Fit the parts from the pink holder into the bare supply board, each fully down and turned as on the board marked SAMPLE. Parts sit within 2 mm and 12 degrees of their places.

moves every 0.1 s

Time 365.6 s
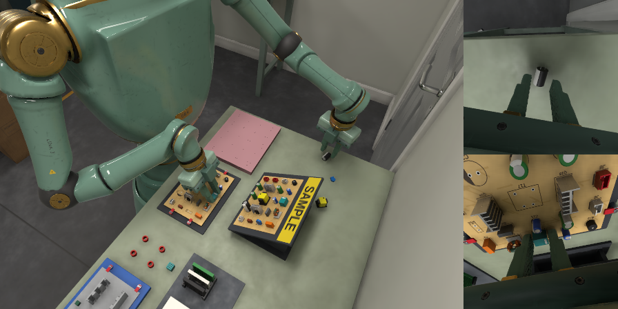C551 R493689364535592480551499586022e408650345 L580688402500600499570500428027e547636467

R493473501500500500504 L499505500
R489474492500496502500 L499506501501500500497
R486481481501491504500e490488478 L499507501501501500495
R484484475502489504500e487482469 L499507499
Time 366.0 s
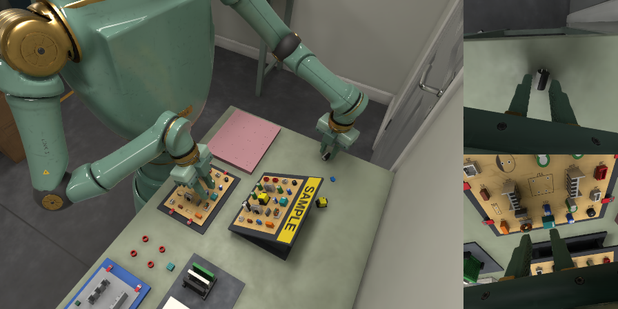C551 R488679361534593483545500589026e405648342 L579690402500600500569500428025e546637466

R484483474502488504500 L499507499
R483483474502488504500 L500507501
R483483474502489504500 L500507501
R482487472501490505500 L500505501
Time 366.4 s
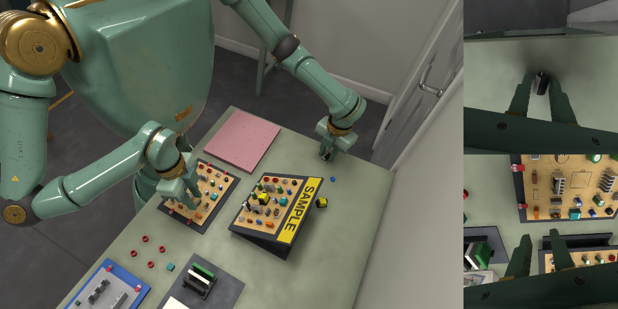C551 R481672349531595492529499596026e398638328 L579694402501600500569500428025e546637466

R481492470500491505500
R481494469501492505500
R481494468501492505500
R480495468500491505500
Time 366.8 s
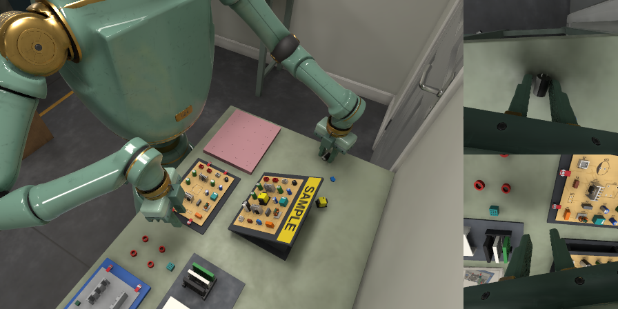C551 R472669336524597496516500599026e389627319 L579694402501600500569500428025e545637466

R480495469500492504500
R482495472501493504500
R486496477501494504500
R490497483500496503500
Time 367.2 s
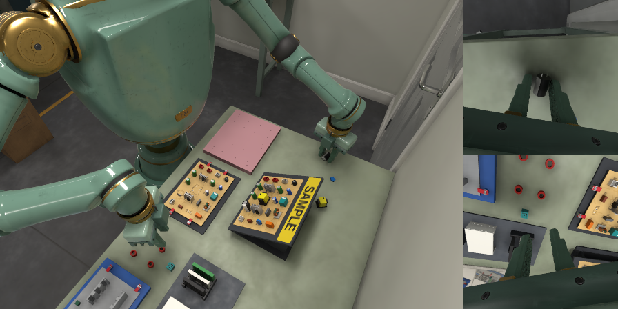C551 R464667324519598500504499600026e382617315 L579694402501600500569500428025e545637466

R493498489500497501500
R496499494
hold
hold
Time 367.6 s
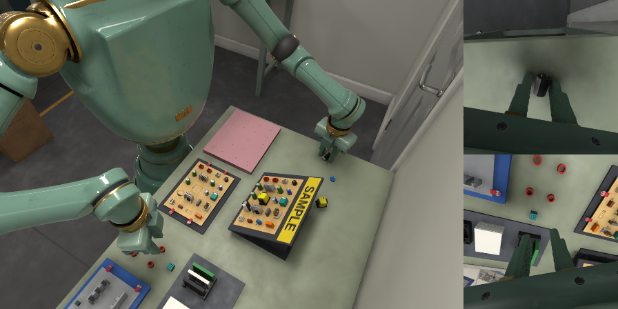C551 R462667321518598500502499600026e380614314 L579694402501600500569500428025e545637466

hold
L500499500500500500496
hold
L499500500500500500496
